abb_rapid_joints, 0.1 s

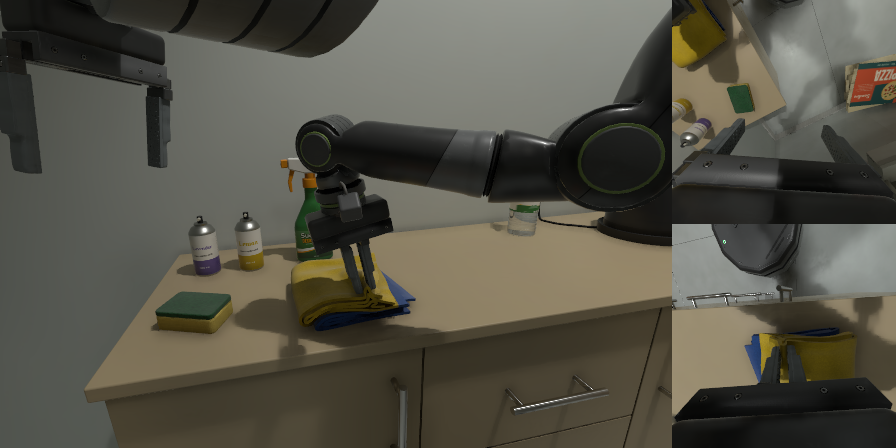R joints 30 -9 69 -13 -107 53, 524 -144 59, -14 -15 -98, 68 70 -21, 10. L joints 58 -5 62 -5 -113 26, 667 103 266, 10 11 -99, -21 97 9, 110. Torso joints 839. Camera 299 244 286, 55 -79 -29, -83 -56 -4
T_ROB_R: MoveAbsJ [29.5,-8.9,69.4,-13.5,-107.4,53.2], vmax, fine, tool0;
T_ROB_R: g_MoveTo 9.6;
T_ROB_L: MoveAbsJ [57.6,-5.0,61.6,-4.9,-112.6,26.1], vmax, fine, tool0;
T_ROB_L: g_MoveTo 110.0;
Set_torso [838.7];

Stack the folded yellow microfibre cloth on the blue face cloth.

T_ROB_R: MoveAbsJ [27.5,-8.3,72.3,-11.0,-105.4,52.7], vmax, fine, tool0;
T_ROB_R: g_MoveTo 9.0;
T_ROB_L: MoveAbsJ [57.6,-5.0,61.6,-4.9,-112.5,26.1], vmax, fine, tool0;
